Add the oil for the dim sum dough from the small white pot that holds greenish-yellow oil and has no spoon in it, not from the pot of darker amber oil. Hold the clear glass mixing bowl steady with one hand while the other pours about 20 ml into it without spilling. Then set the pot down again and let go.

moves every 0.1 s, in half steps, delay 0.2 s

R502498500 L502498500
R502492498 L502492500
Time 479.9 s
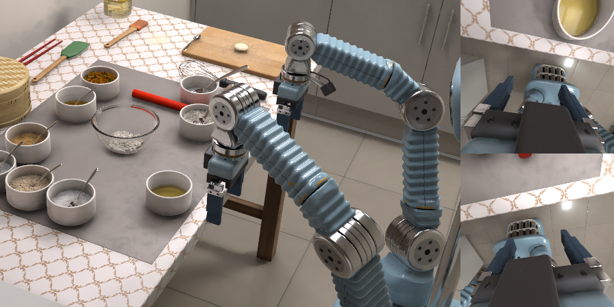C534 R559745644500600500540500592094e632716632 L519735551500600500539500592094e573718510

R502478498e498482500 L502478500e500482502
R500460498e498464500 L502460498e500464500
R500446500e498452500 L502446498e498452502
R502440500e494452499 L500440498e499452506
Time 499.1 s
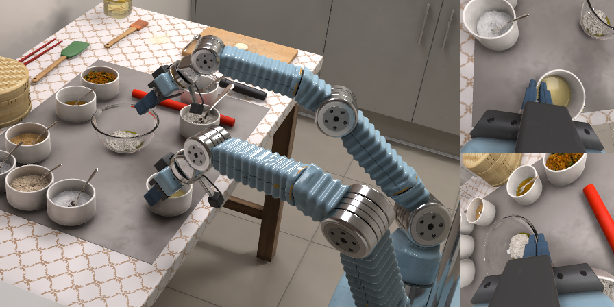C534 R469741648435575512547528583012e583719626 L482748571455582535560500580016e573699502

hold
R504494500 L502494500
R510490499 L506486497
R519480496 L513476491
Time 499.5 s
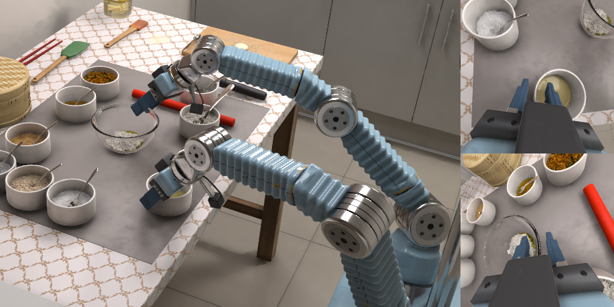C534 R469741648435575512548528583036e583719626 L482748571454582535560500580036e573699502

R529466495 L522464484
R539458492 L528458481
R549450491 L537448472
R558444488 L546442467
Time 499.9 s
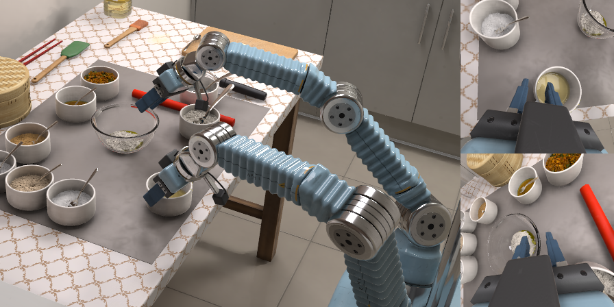C534 R474736647435575512547528584036e588715626 L485743568454582535560500580036e577698500

R564442487 L553442462
R564446489 L553448462
R555456490 L546460467
R541470493 L535472476
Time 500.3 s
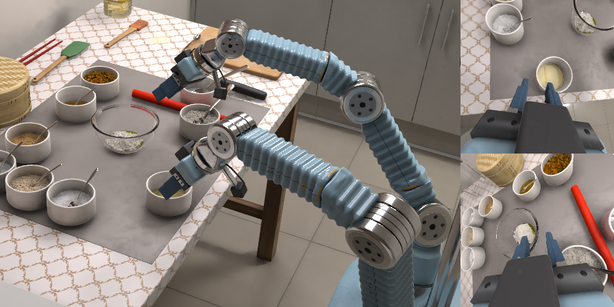C534 R485726645434574512547528583036e599707625 L495733561454582535560500580036e585698493

R523484497 L520486486
R510492499 L509492495
hold
hold
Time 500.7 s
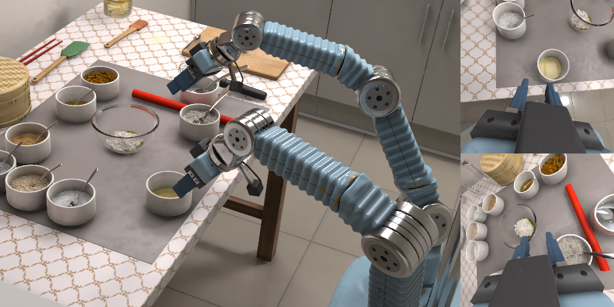C534 R490723644435575512547528584036e604704625 L499729558454582535560500580036e588698490

hold
hold
hold
hold
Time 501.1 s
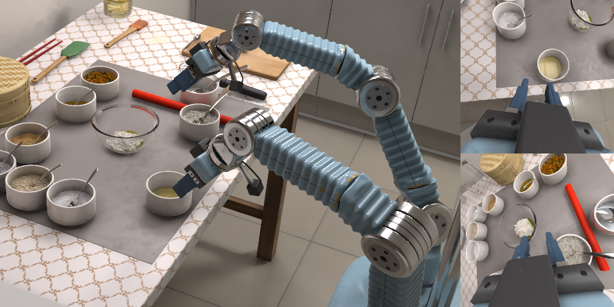C534 R490723644435575512548528583036e604704625 L499729558454582535560500580036e588698490

hold
hold
hold
hold
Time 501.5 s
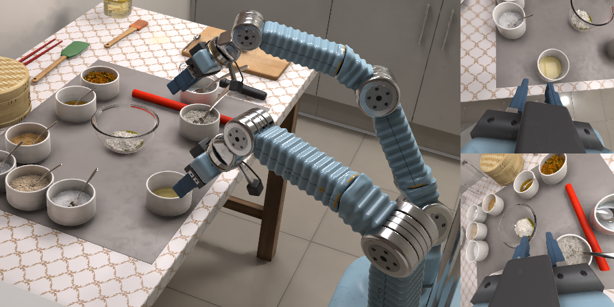C534 R490723644435575512548528583036e603704625 L499729558454582535560500580036e588698490

hold
hold
hold
hold
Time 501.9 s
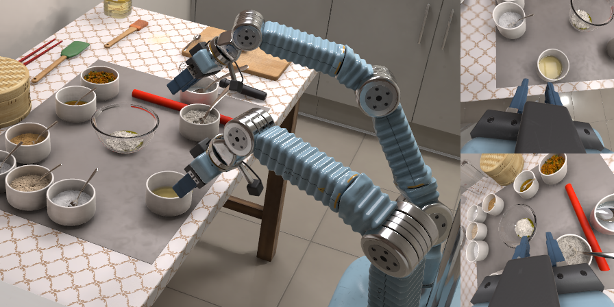C534 R490723644435575512548528583036e603704625 L499729558454582535560500580036e588698490

hold
hold
hold
hold
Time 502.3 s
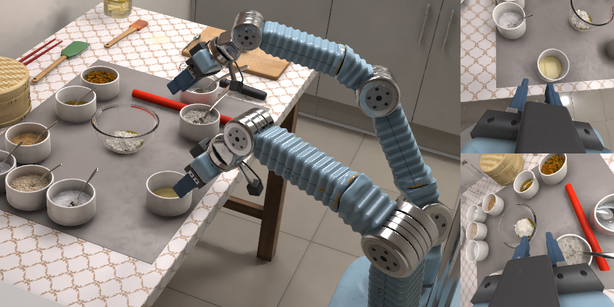C534 R490723644435575512548528583036e603704625 L499729558454582535560500580036e588698490

done
